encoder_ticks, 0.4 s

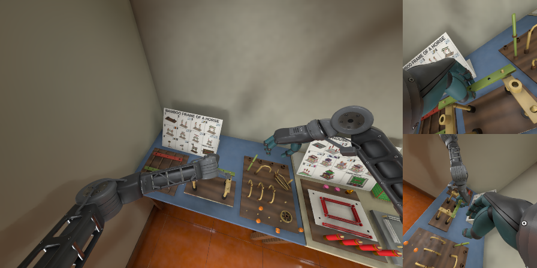R joints 60 54 -43 96 99 -85 -41, 536 -252 419, 0 -1 -100, 24 97 -1, 36, tips 15 21 124, 24 73 126, 7 72 126, -10 40 66. L joints 61 18 -83 87 30 -69 68, 571 -30 182, -2 -1 -100, -99 15 1, 16, tips 14 -30 124, 24 -60 125, 6 -62 125, -10 -42 58. Torso joints 445. Base. Camera 237 7 855, 64 6 -76, 9 -100 0
2735,2667,1559,3138,3175,1076,1586,36,15,21,124,24,73,126,7,72,126,-10,40,66,2739,2251,1104,3039,2384,1264,2817,16,14,-30,124,24,-60,125,6,-62,125,-10,-42,58,445,0,0,2048

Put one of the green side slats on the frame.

2734,2667,1559,3138,3175,1076,1586,36,15,21,124,24,73,126,6,72,126,-10,40,66,2730,2246,1101,3028,2375,1271,2823,1,15,-38,122,23,-55,124,6,-60,124,-10,-42,58,445,0,0,2048
